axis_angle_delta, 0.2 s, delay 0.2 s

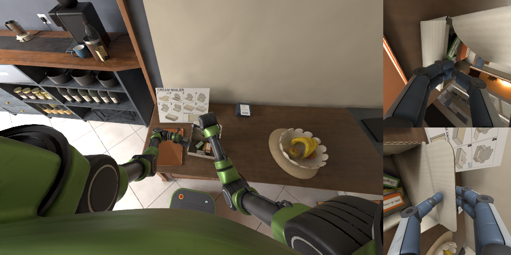R 572 -1 235, 72 0 -70, 69 -1 72, 16, tips 0 -16 145, 12 16 147, -12 16 147. L 480 102 76, 1 -78 -63, 1 -63 78, 0, tips 0 2 142, 12 4 143, -12 4 143. Base. Camera 99 13 970, 50 9 -86, 18 -98 0

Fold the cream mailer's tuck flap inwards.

right position: 0.0 0.0 0.0; gripper: 0.6; thumb: 0.0 0.5 -0.1; index: 0.0 -0.6 -0.1; middle: 0.0 -0.8 -0.1
left position: -0.1 -0.1 -0.4; rotation: 0.62 0.78 0.04 0.2; thumb: 0.0 0.1 0.2; index: 0.0 -0.3 0.2; middle: 0.0 -0.4 0.2
base: 0.0 0.0 0.0
